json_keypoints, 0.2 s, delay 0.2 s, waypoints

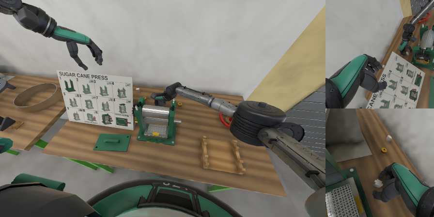R 524 118 26, -26 4 -96, 75 64 -18, 28, tips 14 17 124, 15 76 125, 6 44 75, -10 40 66, -21 39 60. L 462 375 350, 0 -1 -100, -81 59 0, 42, tips 15 -19 125, 21 -76 125, 4 -75 125, -12 -76 122, -27 -78 109. Base. Head 10 48. Camera 94 14 574, 63 12 -77, 17 -98 -1
{"right": {"points": [555.7, 113.7, 141.9, 506.5, 102.7, 30.4, 542.3, 133.4, 21.9], "thumb": [14.5, 16.9, 123.9], "index": [15.1, 75.9, 125.5], "middle": [6.4, 43.7, 74.5], "ring": [-9.8, 40.5, 66.2], "little": [-21.3, 38.9, 59.9]}, "left": {"points": [462.1, 375.8, 470.4, 436.7, 392.8, 350.3, 486.9, 356.5, 350.5], "thumb": [15.4, -18.6, 124.6], "index": [21.2, -75.6, 125.3], "middle": [4.2, -75.5, 125.3], "ring": [-12.3, -76.2, 121.6], "little": [-27.3, -78.0, 109.3]}, "base": [0.0, 0.0, 0.000], "head": [0.174, 0.839]}

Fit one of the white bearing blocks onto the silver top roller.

{"right": {"points": [556.1, 113.3, 141.7, 510.1, 104.9, 29.4, 539.8, 130.4, 22.4], "thumb": [15.2, 22.9, 124.0], "index": [15.2, 68.9, 125.5], "middle": [6.3, 43.3, 74.4], "ring": [-9.8, 40.5, 66.5], "little": [-21.0, 38.6, 59.9]}, "left": {"points": [462.1, 376.0, 470.6, 436.6, 393.1, 350.5, 487.0, 356.6, 350.7], "thumb": [16.1, -18.0, 125.0], "index": [20.6, -75.6, 125.4], "middle": [4.2, -75.4, 125.3], "ring": [-12.3, -76.0, 121.6], "little": [-27.3, -78.2, 109.3]}, "base": [0.1, -0.1, 0.000]}
